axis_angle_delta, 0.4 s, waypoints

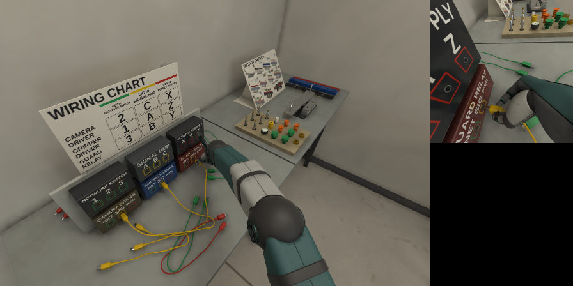R 385 726 52, -35 64 -68, 88 -2 -47, 3, tips 12 34 124, 16 58 125, 6 46 62. Base. Head 46 41. Camera -1 234 710, 53 54 -66, 72 -70 0

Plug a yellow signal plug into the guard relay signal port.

position: 0.0 0.2 0.0; rotation: 0.18 -0.24 0.96 0.5; gripper: 0.0; thumb: 0.3 1.8 -0.6; index: 0.3 -1.8 -0.7; middle: 0.1 -0.1 0.0
base: 0.1 0.0 0.0
head: 0.1 0.0
